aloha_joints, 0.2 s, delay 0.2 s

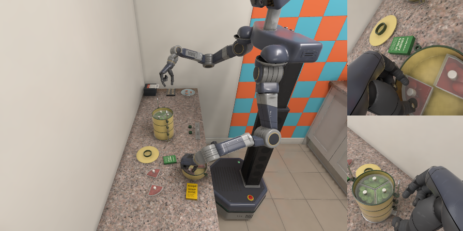R joints 42 61 -59 81 78 -73 8, 564 -119 321, -20 42 -88, 90 44 0, 22, tips 15 21 124, 15 72 125, 7 43 74, -10 40 66, -21 39 60. L joints 89 27 -72 76 60 -67 -66, 432 364 48, 0 0 -100, -81 59 -1, 14, tips 15 -26 125, 15 -67 126, 6 -43 74, -10 -40 66, -21 -39 60. Torso joints 710. Base. Camera 474 1012 872, 4 -81 -58, -100 -3 -3
[1.558, 0.475, -1.258, 1.325, 1.041, -1.170, -1.148, 0.15, 0.015, -0.026, 0.125, 0.015, -0.067, 0.126, 0.006, -0.043, 0.074, -0.010, -0.040, 0.066, -0.021, -0.039, 0.060, 0.729, 1.069, -1.037, 1.409, 1.368, -1.267, 0.147, 0.23, 0.015, 0.021, 0.124, 0.015, 0.072, 0.125, 0.007, 0.043, 0.074, -0.010, 0.040, 0.066, -0.021, 0.039, 0.060, 0.710, 0.000, 0.000, 0.000]

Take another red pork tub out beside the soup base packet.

[1.552, 0.469, -1.257, 1.306, 1.042, -1.156, -1.164, 0.13, 0.015, -0.029, 0.125, 0.015, -0.064, 0.126, 0.006, -0.043, 0.074, -0.010, -0.041, 0.066, -0.021, -0.039, 0.060, 0.729, 1.069, -1.037, 1.409, 1.368, -1.267, 0.147, 0.23, 0.015, 0.021, 0.124, 0.015, 0.072, 0.125, 0.006, 0.043, 0.073, -0.010, 0.040, 0.066, -0.021, 0.039, 0.059, 0.710, 0.000, 0.000, 0.000]
